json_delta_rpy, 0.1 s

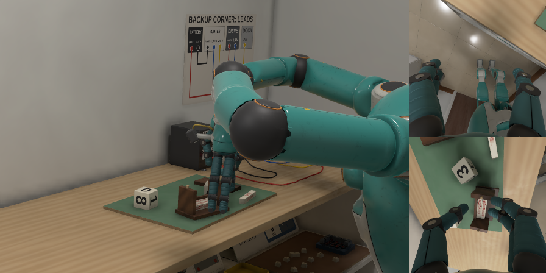R 500 -196 127, 20 -13 -97, -87 44 -23, 37, tips 0 -26 145, 12 31 146, -12 27 146. L 420 160 160, 0 0 -100, 0 -100 0, 126, tips 0 75 145, 12 -74 147, -12 -74 147. Camera 208 1465 564, 19 -96 -21, -98 -20 5

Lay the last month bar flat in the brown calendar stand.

{"right": {"position": {"x": -13.5, "y": -17.9, "z": -7.3}, "rotation": {"roll": 1.2, "pitch": 2.7, "yaw": 3.2}, "grip": 0.26, "middle": {"middle_x": 0.0, "middle_y": -1.6, "middle_z": 0.0}}}
